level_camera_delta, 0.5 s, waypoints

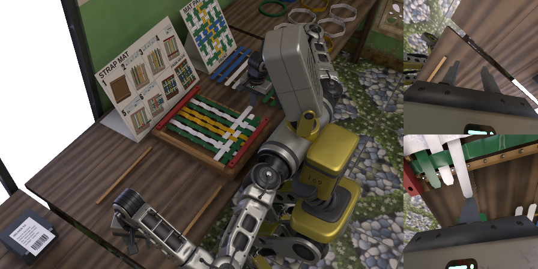R 203 1156 1160, 0 100 1, -82 0 57, 0. L -178 1100 544, 0 100 0, -99 0 11, 50. Base. Camera 1206, 0 76 65, 100 0 0

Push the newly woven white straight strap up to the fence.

R477499466500500500501 B500500500
